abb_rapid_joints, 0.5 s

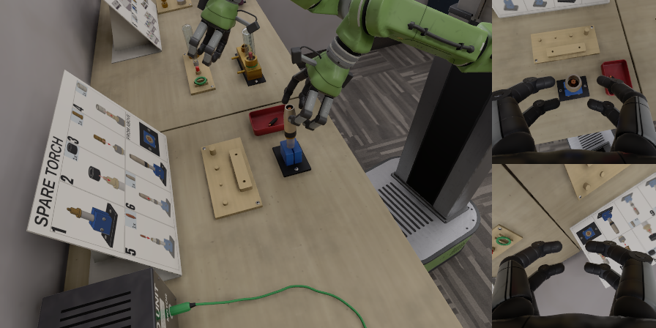R joints 5 0 53 78 141 118 88, 635 -247 210, 57 -4 -82, 57 74 36, 30, tips 19 -23 131, 18 23 131, -18 23 130, -18 -23 131. L joints -26 -29 74 72 149 100 -120, 525 -19 148, 50 -24 -83, -43 -90 0, 60, tips 16 42 146, 18 -34 132, -18 -29 131, -18 29 131. Torso joints 752. Base. Camera 828 455 640, -22 -62 -75, -88 46 -12
T_ROB_R: MoveAbsJ [5.4,0.1,52.5,77.8,141.0,117.7,88.3], vmax, fine, tool0;
T_ROB_R: g_MoveTo 30.3;
T_ROB_R: Set_thumb [18.9,-23.0,131.2];
T_ROB_R: Set_index [18.4,23.3,130.9];
T_ROB_R: Set_middle [-18.4,22.8,130.5];
T_ROB_R: Set_ring [-18.4,-22.7,130.8];
T_ROB_L: MoveAbsJ [-26.2,-28.7,74.1,72.0,148.9,100.1,-120.2], vmax, fine, tool0;
T_ROB_L: g_MoveTo 60.2;
T_ROB_L: Set_thumb [15.8,42.5,146.1];
T_ROB_L: Set_index [18.4,-33.8,131.7];
T_ROB_L: Set_middle [-18.4,-28.9,130.8];
T_ROB_L: Set_ring [-18.4,28.8,131.1];
Set_torso [752.4];
Set_base [0.0,0.0,0.0];

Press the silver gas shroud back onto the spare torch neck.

T_ROB_R: g_MoveTo 30.5;
T_ROB_R: Set_thumb [18.9,-23.6,130.9];
T_ROB_R: Set_middle [-18.4,22.6,130.3];
T_ROB_R: Set_ring [-18.4,-22.6,130.7];
T_ROB_L: MoveAbsJ [-17.3,-28.0,79.0,71.3,150.5,107.4,-131.2], vmax, fine, tool0;
T_ROB_L: g_MoveTo 55.1;
T_ROB_L: Set_thumb [18.8,36.9,137.2];
T_ROB_L: Set_index [18.4,-34.0,131.4];
T_ROB_L: Set_middle [-18.4,-33.3,131.4];
T_ROB_L: Set_ring [-18.4,33.3,131.7];
Set_base [-0.1,0.0,0.0];
